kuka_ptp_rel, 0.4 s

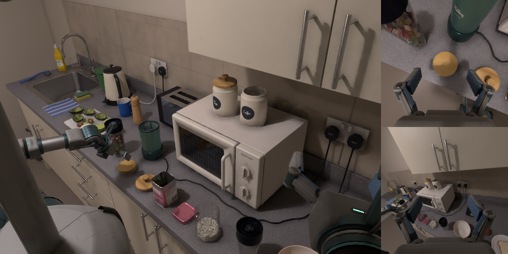R joints 40 71 50 135 -79 90 42, 264 -355 1502, 93 37 -7, 35 -92 -20, 96. L joints 40 82 -50 105 -121 54 41, 504 508 1009, 54 11 -83, 20 -98 -1, 96. Torso joints 457. Base. Camera -102 -400 1786, 66 54 -53, 60 -80 -6

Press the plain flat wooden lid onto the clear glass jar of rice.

R: PTP_REL {A1 -0.04, A2 0.03, A3 -0.11, A4 0.01, A5 -0.07, A6 -0.10, A7 0.00}
L: PTP_REL {A1 -0.15, A2 -1.15, A3 -0.18, A4 -1.19, A5 -0.64, A6 -0.26, A7 -0.27}
